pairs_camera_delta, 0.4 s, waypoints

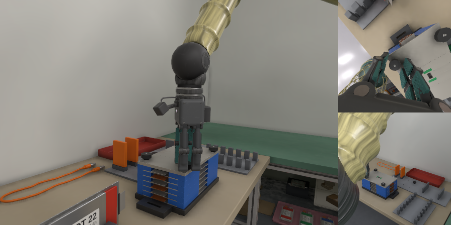R 43 113 549, -2 99 12, -13 -13 98, 40. Base. Camera 1130, 3 -99 -13

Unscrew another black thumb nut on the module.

position x=+0 y=+2 z=+0 rotation rx=-0.1 ry=-0.3 rz=+0.6 grip=-19 | base forward=+0 left=+0 turn_left=+0.0
